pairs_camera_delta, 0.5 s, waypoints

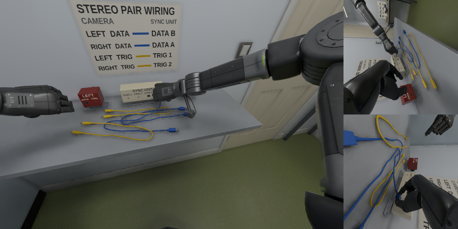R -57 -74 603, -21 2 98, -97 11 -21, 4, tips 15 34 125, 15 60 126, 7 45 62, -10 44 56, -22 42 51. L -349 -12 400, -19 8 98, -97 15 -20, 10, tips 15 -29 124, 15 -65 125, 6 -44 74, -10 -40 66, -22 -39 60. Base. Camera 395, 3 -76 -66

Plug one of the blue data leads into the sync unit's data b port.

R: position x=-1 y=-2 z=+4 rotation rx=+0.0 ry=+0.0 rz=+0.1 grip=-4 thumb thumb_x=+1 thumb_y=+9 thumb_z=-2 index index_x=+1 index_y=-10 index_z=-3 middle middle_x=+0 middle_y=+0 middle_z=+1 ring ring_x=+0 ring_y=+0 ring_z=+0 little little_x=+0 little_y=+0 little_z=+0 | L: position x=+1 y=+0 z=+0 grip=+1 thumb thumb_x=+0 thumb_y=+0 thumb_z=+0 index index_x=-1 index_y=-1 index_z=+1 middle middle_x=+0 middle_y=+0 middle_z=+0 ring ring_x=+0 ring_y=+0 ring_z=+0 little little_x=+0 little_y=+0 little_z=+0 | base forward=+0 left=+0 turn_left=+0.0
